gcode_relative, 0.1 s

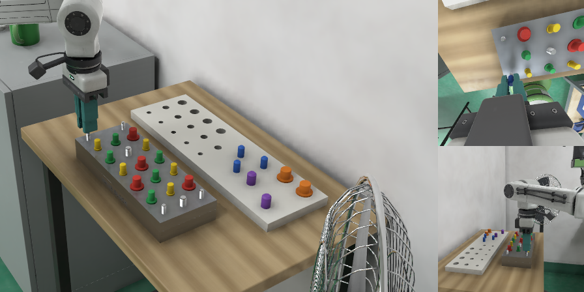R 607 160 884, 0 0 -100, 0 -100 0, 13. Base. Camera 120 -882 1560, 52 66 -54, 80 -59 5

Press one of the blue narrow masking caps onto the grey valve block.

G91 G1 X-0.6 Y0.0 Z-2.1 A0.0 B0.0 C0.0 S0.0
